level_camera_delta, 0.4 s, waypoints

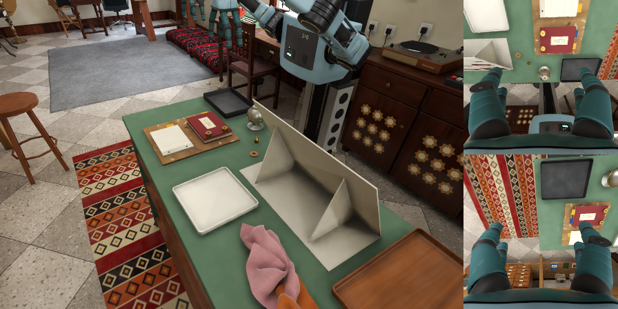R -162 234 1241, 0 100 0, 47 0 -88, 112, tips 19 -66 131, 19 66 131, -19 66 131, -19 -66 131. L -22 232 886, 0 100 0, -47 0 89, 112, tips 19 66 131, 19 -66 131, -19 -66 131, -19 66 131. Base. Camera 621, 0 62 78, 100 0 0

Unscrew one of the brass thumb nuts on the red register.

R503499500500500500500 L503499500500500500500 B513501498
